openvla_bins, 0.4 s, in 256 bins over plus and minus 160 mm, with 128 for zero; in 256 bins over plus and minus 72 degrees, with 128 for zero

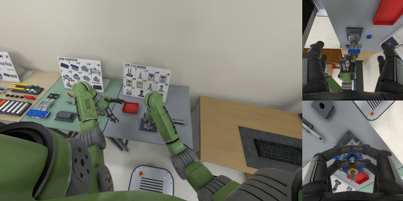R 10 149 751, -1 59 81, -80 48 -36, 0, tips 18 -6 130, 18 5 130, -18 11 131, -18 -13 131. L -217 71 745, 64 53 56, 15 -80 58, 126, tips 18 74 147, 18 -74 147, -18 -74 147, -18 74 147. Base. Camera 847, 0 -59 -81

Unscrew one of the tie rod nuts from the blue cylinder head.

133 122 132 128 92 77 0 128 130 127 128 126 127 128 126 126 128 131 126 128 128 128 128 128 128 255 128 128 128 128 128 128 128 128 128 128 128 128 128 128 128
